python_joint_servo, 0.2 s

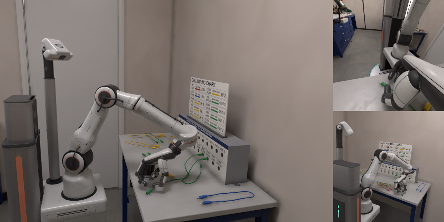R joints 27 20 100 -59 130 156, 349 -257 21, -27 -33 -90, -78 63 1, 8, tips 24 45 154, 25 88 157, 9 62 105, -14 57 94, -31 56 84. Torso joints 284. Base. Camera 37 -1193 573, 37 91 -20, 93 -37 4
arm.servo_j([0.472, 0.340, 1.739, -1.030, 2.264, 2.717])
arm.gripper.move(0.008)
arm.move_thumb(0.024, 0.045, 0.154)
arm.move_index(0.025, 0.088, 0.157)
arm.move_middle(0.009, 0.062, 0.105)
arm.move_ring(-0.014, 0.057, 0.094)
arm.move_little(-0.031, 0.056, 0.084)
torso.move(0.284)
base.move(0.000, 0.000, 0.000)

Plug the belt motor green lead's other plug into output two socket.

arm.servo_j([0.487, 0.354, 1.761, -0.996, 2.200, 2.753])
arm.gripper.move(0.009)
arm.move_ring(-0.014, 0.057, 0.093)
